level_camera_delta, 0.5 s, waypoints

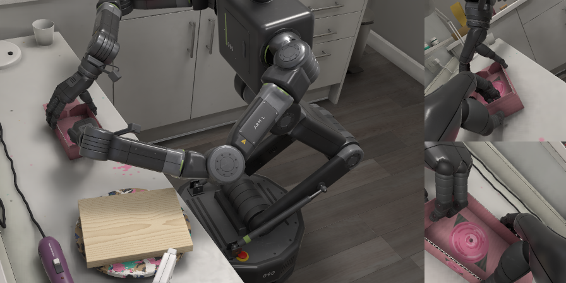R -296 985 1261, -1 100 0, -81 -1 -59, 96, tips 16 -15 121, 21 110 120, 4 108 124, -12 106 122, -28 102 104. L -223 987 1155, -2 93 36, 48 33 -82, 11, tips 16 -35 123, 24 -60 125, 6 -61 124, -10 -41 62, -21 -40 56. Base. Camera 1775, 6 63 77, 99 -10 0

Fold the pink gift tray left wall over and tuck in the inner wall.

R502503499501500499498t497514503i500488504m500492501r500495501l500498501 L501502498504502496489t501485495i498510497m500508498r500499498l500500500 B500500500
